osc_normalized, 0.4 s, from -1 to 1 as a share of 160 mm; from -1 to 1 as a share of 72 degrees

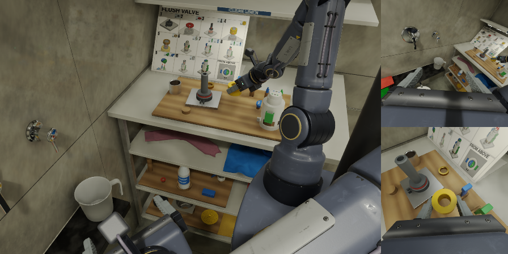R 328 -520 72, 63 -31 -71, -45 -90 0, 54. L 309 285 294, 68 -59 -44, -59 -79 17, 110. Base. Camera 116 498 707, 29 -72 -63, -93 -36 -1

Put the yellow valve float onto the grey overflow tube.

[0.208, 0.064, 0.358, -0.001, 0.000, 0.135, 0.19, -0.002, 0.002, 0.000, 0.000, 0.000, 0.000, -1.00, 0.000, 0.000, 0.000]
